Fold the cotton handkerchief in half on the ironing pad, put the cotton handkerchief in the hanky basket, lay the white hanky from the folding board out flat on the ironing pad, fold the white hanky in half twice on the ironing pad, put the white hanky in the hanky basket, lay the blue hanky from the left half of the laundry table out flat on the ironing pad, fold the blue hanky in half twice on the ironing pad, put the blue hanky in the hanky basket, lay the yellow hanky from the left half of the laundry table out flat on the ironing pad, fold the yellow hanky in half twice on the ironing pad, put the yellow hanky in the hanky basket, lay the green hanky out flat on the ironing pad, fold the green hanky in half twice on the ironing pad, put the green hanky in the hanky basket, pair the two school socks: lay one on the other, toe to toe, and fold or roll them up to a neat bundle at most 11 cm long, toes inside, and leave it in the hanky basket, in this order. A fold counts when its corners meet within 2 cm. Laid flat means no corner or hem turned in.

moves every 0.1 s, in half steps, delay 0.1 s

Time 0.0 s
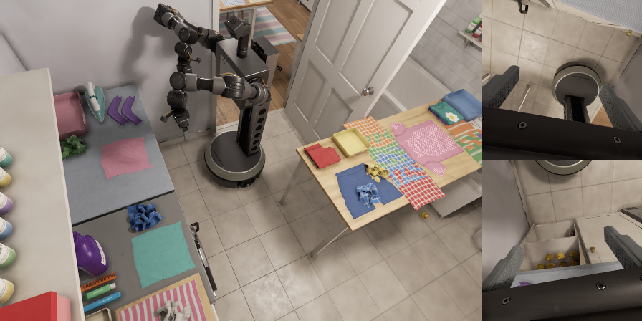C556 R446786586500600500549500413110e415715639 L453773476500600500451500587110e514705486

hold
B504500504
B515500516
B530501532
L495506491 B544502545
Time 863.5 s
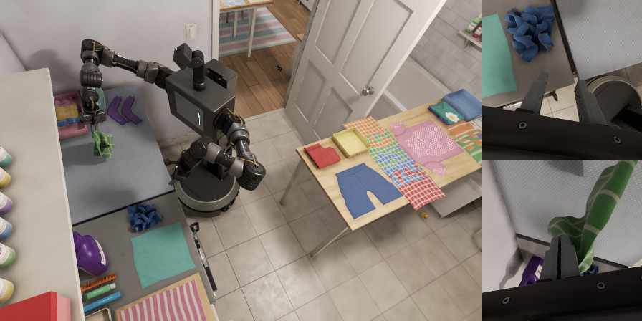C556 R343789473496589454568536564002e331730564 L446792414450587496506509599038e536739394

R538474492490500496500
R520486495494500498500
hold
hold
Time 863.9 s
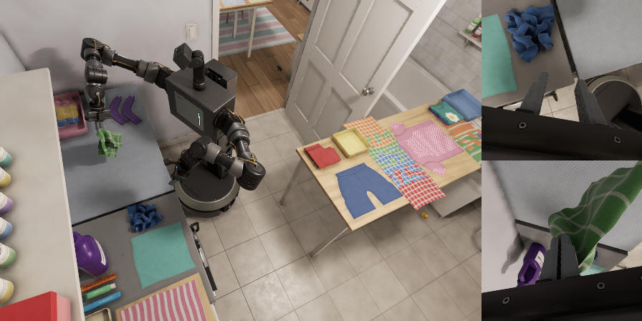C556 R350784471498585448569539561002e332729565 L446792414450587496506509599038e536739394

hold
hold
R502500500
B497500500
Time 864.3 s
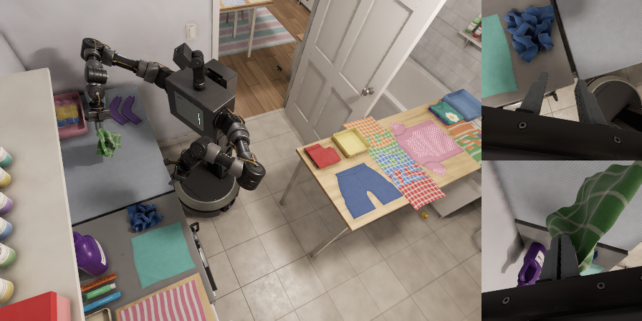C556 R350784471499585448569539561002e332729565 L446792414450587496506509599038e536739394

B486500500
B471500499
B458500497
B449500497
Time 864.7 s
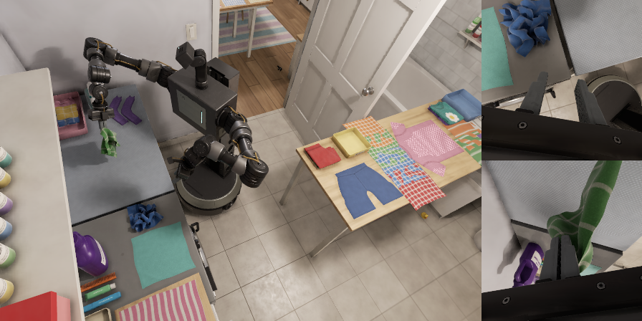C556 R355785476499586448569538562002e336729569 L451793419450587496506508600038e541739399

B445500497
B448500498
B457501498
B470500499
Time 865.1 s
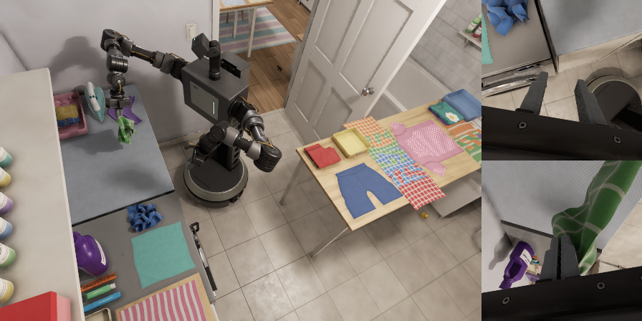C556 R371784497498585447569539561002e353729591 L467792440450586495506509599038e557739419

B485500501
hold
hold
hold
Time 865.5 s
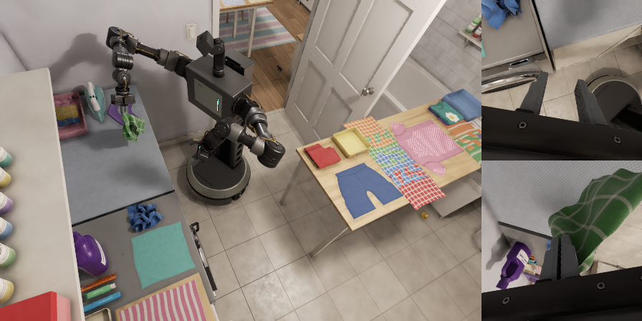C556 R373784500498585448569539561002e355729594 L469792442450586496506509599038e559739422

hold
hold
hold
hold
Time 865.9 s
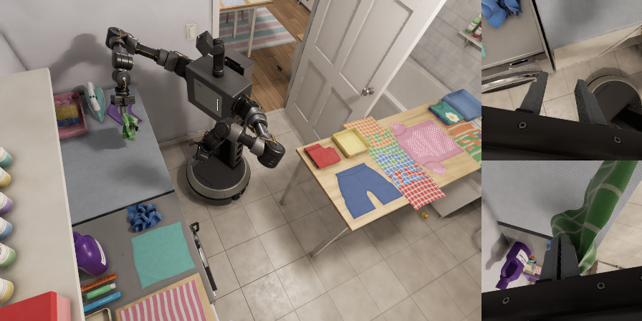C556 R374784500498585448569539561002e355729594 L470792442450587496506509599038e560739422

hold
hold
hold
hold
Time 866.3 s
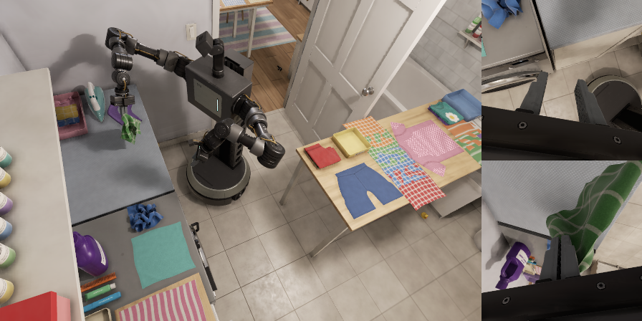C556 R373784499499585448569539561002e355729593 L469792442450587496506509599038e560739422

hold
hold
hold
hold
